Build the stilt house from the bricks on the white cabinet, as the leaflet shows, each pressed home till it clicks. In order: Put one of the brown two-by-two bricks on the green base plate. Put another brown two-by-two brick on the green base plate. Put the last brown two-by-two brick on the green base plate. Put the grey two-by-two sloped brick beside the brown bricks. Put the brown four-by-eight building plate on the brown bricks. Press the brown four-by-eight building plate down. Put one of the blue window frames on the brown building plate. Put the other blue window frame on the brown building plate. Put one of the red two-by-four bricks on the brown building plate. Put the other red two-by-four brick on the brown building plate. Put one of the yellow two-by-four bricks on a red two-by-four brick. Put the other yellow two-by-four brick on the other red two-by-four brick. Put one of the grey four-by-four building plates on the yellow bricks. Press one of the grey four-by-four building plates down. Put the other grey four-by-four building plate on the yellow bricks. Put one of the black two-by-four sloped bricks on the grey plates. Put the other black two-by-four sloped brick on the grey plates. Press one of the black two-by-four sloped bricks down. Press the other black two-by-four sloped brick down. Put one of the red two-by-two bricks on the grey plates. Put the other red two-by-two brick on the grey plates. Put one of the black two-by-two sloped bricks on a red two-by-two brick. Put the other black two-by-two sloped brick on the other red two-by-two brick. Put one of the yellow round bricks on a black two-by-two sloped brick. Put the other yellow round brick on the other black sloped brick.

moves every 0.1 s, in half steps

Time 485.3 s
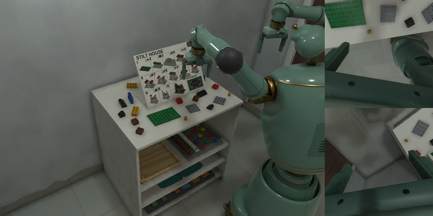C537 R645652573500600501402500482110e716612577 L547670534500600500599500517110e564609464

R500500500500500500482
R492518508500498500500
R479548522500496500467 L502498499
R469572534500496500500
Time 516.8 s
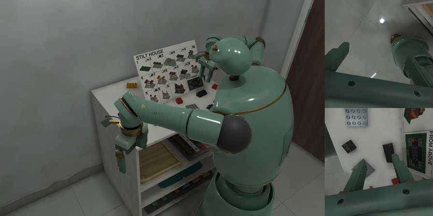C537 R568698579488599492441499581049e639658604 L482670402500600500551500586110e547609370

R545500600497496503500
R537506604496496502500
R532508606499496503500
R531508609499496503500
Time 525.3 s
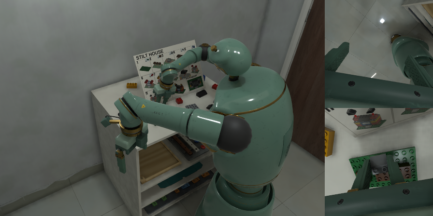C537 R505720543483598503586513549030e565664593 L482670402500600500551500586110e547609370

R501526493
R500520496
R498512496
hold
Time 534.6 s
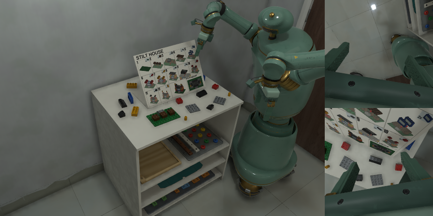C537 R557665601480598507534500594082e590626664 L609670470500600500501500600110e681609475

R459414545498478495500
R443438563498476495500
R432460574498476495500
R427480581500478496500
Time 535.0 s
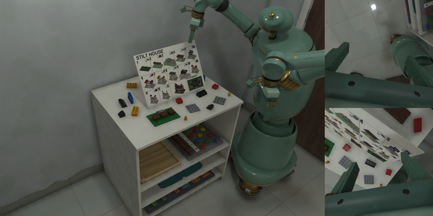C537 R544653614484599502518501598082e594620668 L609670470500600500501500600110e681609475

R426492584500478496500
R427502583500476496500
R427510583500476496500
R428526580501478497500
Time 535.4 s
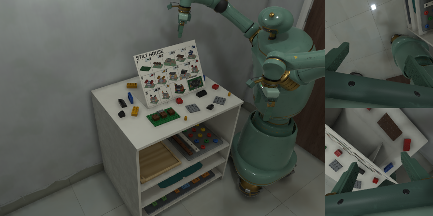C537 R529654631488599499501501600082e594622670 L609670470500600500501500600110e681609475

R434544573501478497500
R446570561502476495500
R457590546502476495500
R473604527502478495500
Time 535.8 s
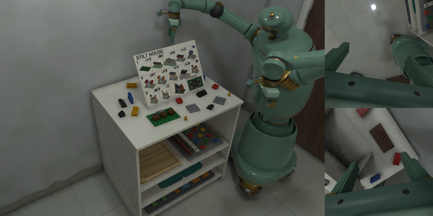C537 R520667642492600498486501599082e589630670 L609670470500600500501500600110e681609475

R486610513503478497500
R497614503503478497500
R502614499502476495500
R504614498502476495500
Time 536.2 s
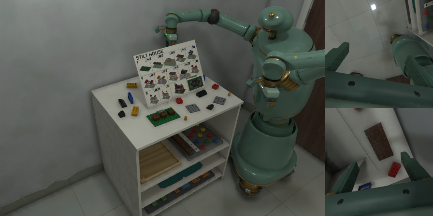C537 R518690644496600498471500596082e586642674 L609670470500600500501500600110e681609475

R504614498502476495500
R503610501500478496500
R503602501501480497500
R503586501501484497500
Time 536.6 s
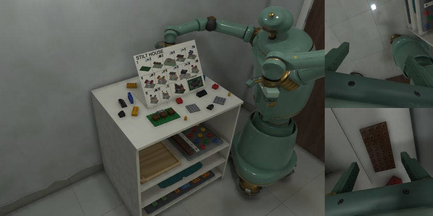C537 R518713644500600499455501589082e584653675 L608670470500600500501500600110e681609475

R504566498501488497500
R502536499502494499500
R502512499
hold
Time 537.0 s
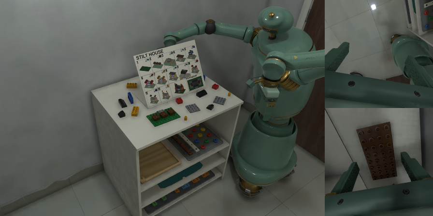C537 R518723644501600500450500587082e583658674 L608670470500600500501500600110e681609475

hold
R501508502
R504520505500502500500
R504528505
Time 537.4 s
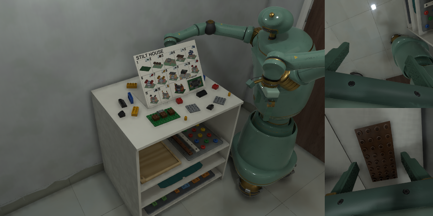C537 R519725644501600500451500587082e583659675 L609670470500600500501500600110e681609475

R503528501
R502522499
R502516499
hold
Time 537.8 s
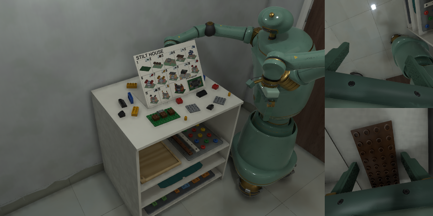C537 R519730644501600500451500587082e583662675 L608670470500600500501500600110e681609475

hold
hold
R501498502500500500460
R501498502500500500460
R500498500500500500460
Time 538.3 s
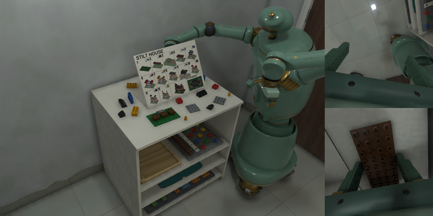C537 R519730644501600500451500587063e583662675 L608670470500600500501500600110e681609475

R502498499498500501490
R502500499498500501490
R501500502500500500490
R500500500
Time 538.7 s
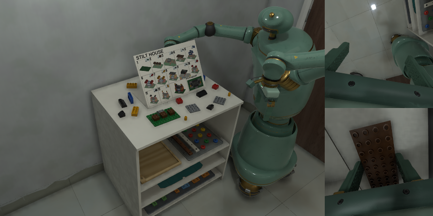C537 R519730644501600500451501587063e583662675 L609670470500600500501500600110e681609475

hold
hold
hold
hold
R518470505
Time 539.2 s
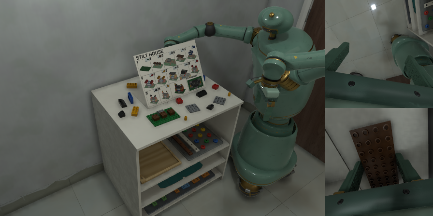C537 R519730644501600500451500587063e583662675 L608670470500600500501500600110e681609475

R539444513
R566436521
R588448526
R599456530
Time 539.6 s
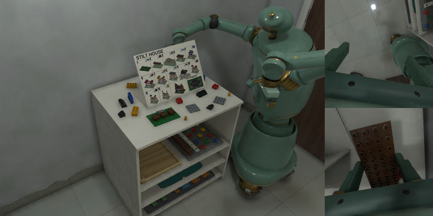C537 R531719648500600500451500587063e591655689 L609670470500600500501500600110e681609475

R599458530
R599460530
R599460530
R601460530
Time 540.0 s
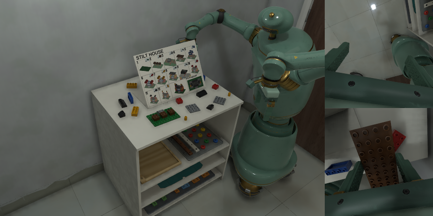C537 R554710655500600500451500587063e604651704 L608670470501600500501500600110e681609475

R602460531
R601460530
R600460523
R597460501
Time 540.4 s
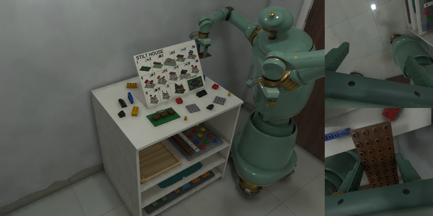C537 R574702660500600500451500587063e620650715 L609670470500600500501500600110e681609475

R589460474
R566466438504488498500
R544474412505474502500
R524482397506466504500
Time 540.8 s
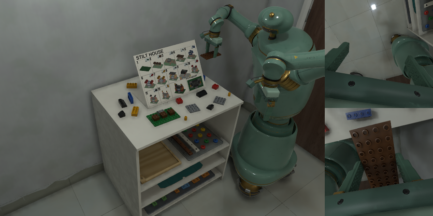C537 R587696646499600503441497581063e618646713 L609670470501600500501500600110e681609475

R518484393504464505500
R517486392503464503500
R517486392502464504500
R517484392502464505500
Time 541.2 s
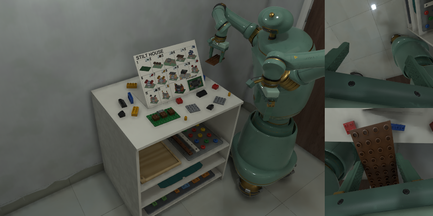C537 R589693627495600506425493566063e600639696 L609670470500600500501500600110e681609475

R517484390503464507500
R508492389503464507500
R494504393502464505500
R474524402501462506500
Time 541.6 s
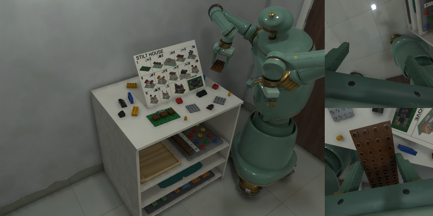C537 R590692605489599507411487544063e589633673 L609670470500600500501500600110e681609475

R454542416499462507500
R439554431500464509500
R429560444500464509500
R428562451500464509500
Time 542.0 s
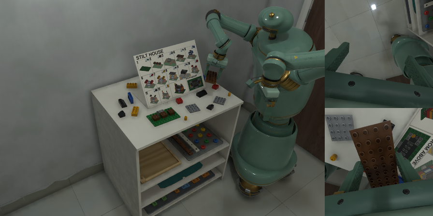C537 R577704589483598504403482516063e583638660 L609670470500600500501500600110e681609475

R435558457500468509500
R459536472499480507500
R484514489499492503500
R499500498
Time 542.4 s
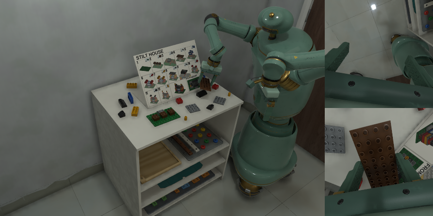C537 R569710585479598502402479505063e581642655 L609670470500600500501500600110e681609475

hold
hold
B500504497
B499510490
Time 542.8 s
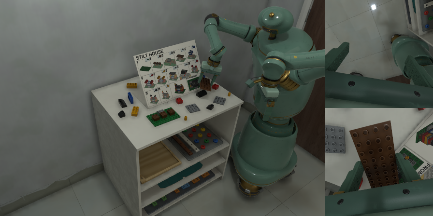C537 R570710584479598502402479505063e581642655 L608670470500600500502500600110e680609474

B497518482
B496526475
B496534469
B496540463
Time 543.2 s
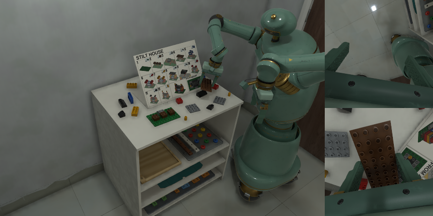C537 R571710582479598503403479512063e587642652 L602670465500600500508500600110e674609465

R499500498 B496545458
B495549454
B495552451
B495554449
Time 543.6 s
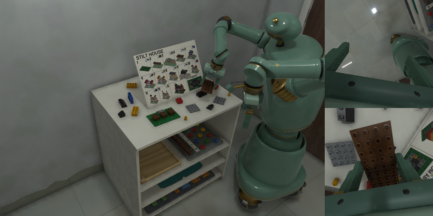C537 R573710577480598506406479526063e598642644 L586670457500600500523500597110e660609448

B495555448
B495555449
B495553451
B495549454
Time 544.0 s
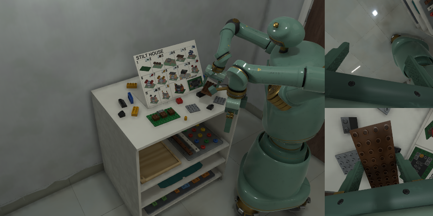C537 R574710572481598509410479539063e609642635 L570670451501600500537500593110e641609431

B495545458
B496540463
B496533469
B497526476
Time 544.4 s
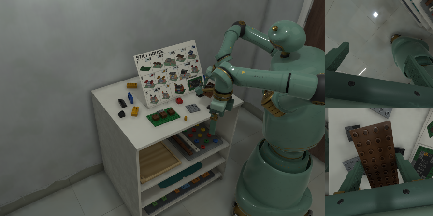C537 R575710568482598511415479548063e616642626 L558670448501600500546500589110e626609421

B498519483
B499511490
B500505496
B501506497
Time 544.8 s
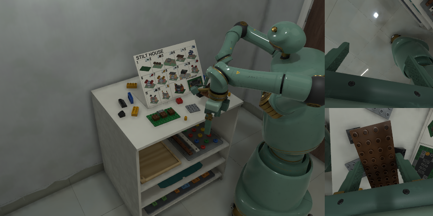C537 R574710567482598511416479551063e618642624 L554670448500600500548500588110e620609418

B503513493
B505521489
B506529485
B508536481
